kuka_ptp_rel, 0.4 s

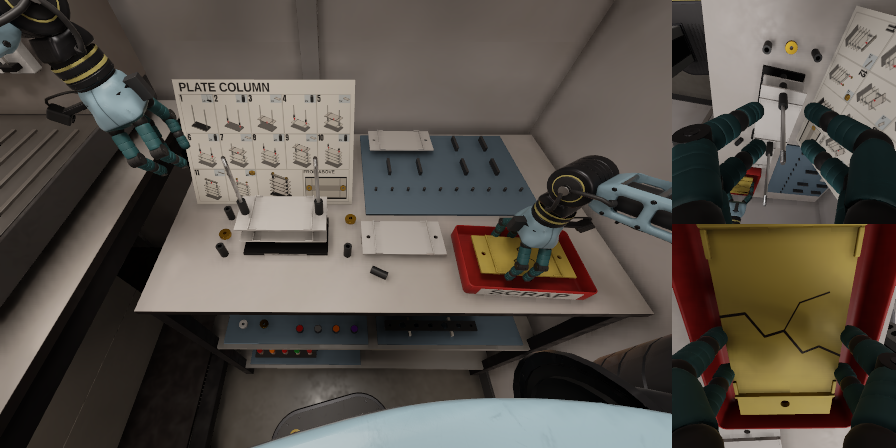R joints 88 100 -107 114 -98 73 32, 335 -469 47, -1 -1 -100, -95 30 0, 90, tips 18 -53 131, 19 53 131, -19 53 132, -19 -53 132. L joints 106 37 -95 75 -67 89 37, 552 162 271, 0 -25 -97, 100 -2 0, 32, tips 18 24 131, 19 -24 131, -19 -24 131, -19 24 131. Torso joints 763. Base. Camera 125 -19 575, 58 -14 -80, -24 -97 0

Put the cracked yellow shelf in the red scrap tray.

R: PTP_REL {A1 -2.05, A2 -1.42, A3 -1.51, A4 -1.48, A5 -0.76, A6 -3.95, A7 0.46}
R: GRIP(75.2)
R: SET_thumb({thumb_x 0.0, thumb_y -8.7, thumb_z 0.1})
R: SET_index({index_x 0.0, index_y 14.2, index_z 0.6})
R: SET_middle({middle_x 0.0, middle_y 13.5, middle_z 0.5})
R: SET_ring({ring_x 0.0, ring_y -13.8, ring_z 0.7})
L: PTP_REL {A1 0.01, A2 0.04, A3 0.00, A4 0.06, A5 0.00, A6 -0.01, A7 0.02}
